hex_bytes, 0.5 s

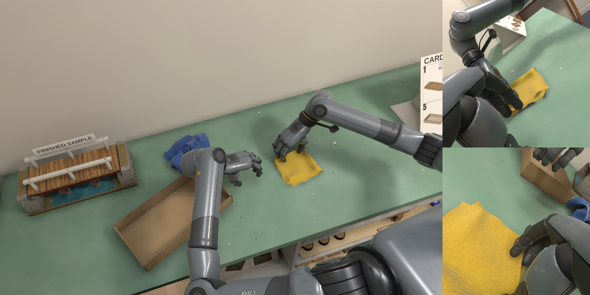R 182 1009 783, 0 100 1, -91 0 -41, 50, tips 16 13 123, 27 80 124, 6 79 125, -15 78 121. L 21 932 637, 23 97 12, -86 26 -45, 50, tips 17 -13 124, 27 -80 125, 6 -80 124, -16 -80 121. Camera 1027, -5 77 63, 100 7 0

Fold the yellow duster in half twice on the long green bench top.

81380A7517F680C847B568108DA7E57F277A7EE8007BE7F38067BE800800800800800800800798800800800800800800800800800800800800
